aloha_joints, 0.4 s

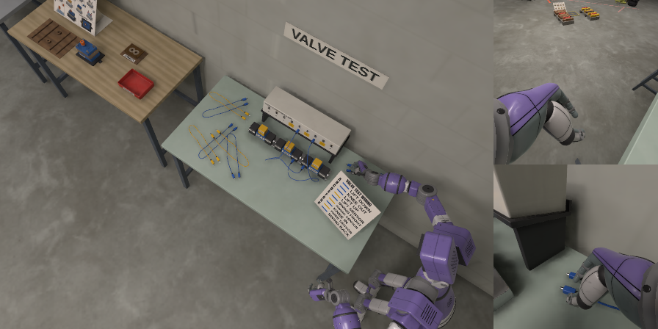R joints 64 53 -66 68 -155 49 -66, 599 -452 35, 40 16 -90, 37 -93 0, 14, tips 15 26 125, 15 67 125, 6 44 74, -10 40 66. L joints 40 83 -35 130 54 -69 130, 420 298 182, 30 -54 -79, -38 -82 42, 13, tips 15 -27 124, 15 -67 125, 7 -43 74, -10 -40 66. Torso joints 494. Base. Camera 596 726 2198, 23 -34 -91, -80 -61 2
[0.706, 1.443, -0.614, 2.270, 0.939, -1.199, 2.274, 0.14, 0.015, -0.027, 0.124, 0.015, -0.067, 0.125, 0.007, -0.043, 0.074, -0.010, -0.040, 0.066, 1.124, 0.918, -1.150, 1.178, -2.697, 0.861, -1.149, 0.14, 0.015, 0.026, 0.125, 0.015, 0.067, 0.125, 0.006, 0.044, 0.074, -0.010, 0.040, 0.066, 0.494, 0.000, 0.000, 0.000]

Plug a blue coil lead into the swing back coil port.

[0.705, 1.444, -0.614, 2.270, 0.939, -1.197, 2.274, 0.14, 0.015, -0.027, 0.124, 0.015, -0.067, 0.125, 0.006, -0.044, 0.074, -0.010, -0.040, 0.066, 1.120, 0.857, -1.157, 1.083, -2.730, 0.813, -1.140, 0.14, 0.015, 0.026, 0.125, 0.015, 0.067, 0.125, 0.006, 0.044, 0.074, -0.010, 0.040, 0.066, 0.494, 0.000, 0.000, 0.000]
